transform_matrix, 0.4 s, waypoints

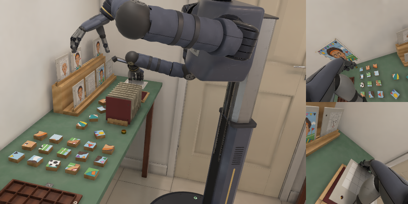R 293 -511 850, 0 -3 -100, -36 -93 3, 96, tips 15 -21 118, 21 114 120, 4 110 123, -12 112 119, -28 104 102. L 508 -30 1182, 0 0 -100, -100 0 0, 96, tips 15 12 123, 21 -106 124, 4 -106 125, -13 -107 122, -28 -104 102. Base. Camera 466 1025 1470, -17 -89 -42, -98 15 8
right matrix: 0.934 -0.357 0.002 0.293 -0.357 -0.934 -0.031 -0.511 0.013 0.028 -1.000 0.850; gripper: 0.096; thumb: 0.015 -0.021 0.118; index: 0.021 0.114 0.120; middle: 0.004 0.110 0.123; ring: -0.012 0.112 0.119; little: -0.028 0.104 0.102
left matrix: 0.000 -1.000 -0.001 0.508 -1.000 0.000 0.000 -0.030 0.000 0.001 -1.000 1.182; gripper: 0.096; thumb: 0.015 0.012 0.123; index: 0.021 -0.106 0.124; middle: 0.004 -0.106 0.125; ring: -0.013 -0.107 0.122; little: -0.028 -0.104 0.102
base: 0.000 0.000 0.000

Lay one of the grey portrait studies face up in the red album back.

right matrix: 0.934 -0.357 0.004 0.293 -0.356 -0.934 -0.033 -0.511 0.016 0.029 -0.999 0.838; thumb: 0.013 -0.015 0.120; index: 0.021 0.105 0.123; middle: 0.004 0.107 0.123; ring: -0.013 0.109 0.120; little: -0.028 0.105 0.102
left matrix: -0.001 -1.000 0.000 0.508 -1.000 0.001 0.000 -0.030 0.000 0.000 -1.000 1.182
base: 0.000 0.000 -0.001
